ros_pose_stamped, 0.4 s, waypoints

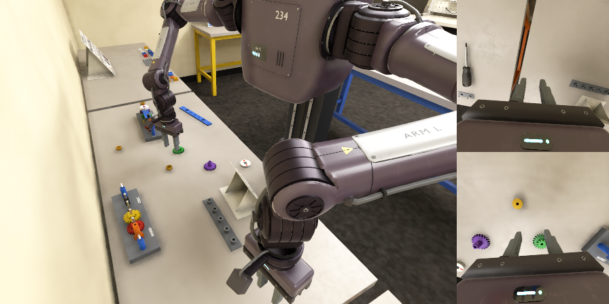R 285 -366 72, 0 0 -100, 35 -94 0, 47. L 429 343 211, 0 0 -100, 0 -100 0, 28. Base. Camera 630 475 699, -49 -63 -60, -79 61 0
right_pose: {position: {x: 0.2849, y: -0.3664, z: 0.0719}, orientation: {x: -0.984, y: -0.177, z: -0.001, w: 0.001}}
right_gripper: {position: 0.0467}
left_pose: {position: {x: 0.4295, y: 0.3426, z: 0.2113}, orientation: {x: 1.000, y: -0.001, z: 0.002, w: 0.000}}
left_gripper: {position: 0.0278}
base: {forward: 0.0000, left: 0.0000, turn_left: 0.000}

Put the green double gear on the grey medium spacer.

right_pose: {position: {x: 0.2386, y: -0.4059, z: 0.0480}, orientation: {x: -0.984, y: -0.177, z: -0.001, w: 0.001}}
right_gripper: {position: 0.0437}
left_pose: {position: {x: 0.4296, y: 0.3427, z: 0.2112}, orientation: {x: 1.000, y: -0.001, z: 0.002, w: 0.000}}
base: {forward: 0.0000, left: -0.0001, turn_left: 0.000}
